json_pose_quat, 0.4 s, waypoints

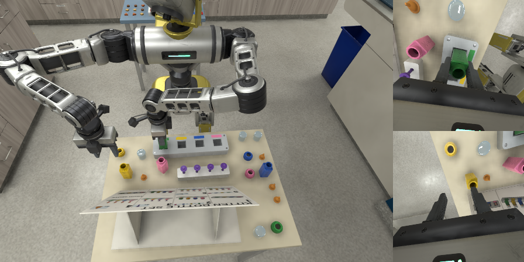R 367 -258 988, 0 0 -100, 0 100 0, 52. L 274 -82 927, 0 0 -100, -100 -2 0, 32. Base. Camera 747 8 1614, -59 6 -81, 7 100 2
{"right": {"position": [0.367, -0.258, 0.988], "rotation": [0.002, -0.001, -1.000, 0.001], "gripper": 0.052}, "left": {"position": [0.274, -0.082, 0.927], "rotation": [0.001, -0.713, 0.701, 0.000], "gripper": 0.032}, "base": [0.000, 0.000, 0.000]}

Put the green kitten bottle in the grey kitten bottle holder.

{"left": {"position": [0.274, -0.083, 0.900], "rotation": [0.001, -0.716, 0.698, -0.001], "gripper": 0.025}}
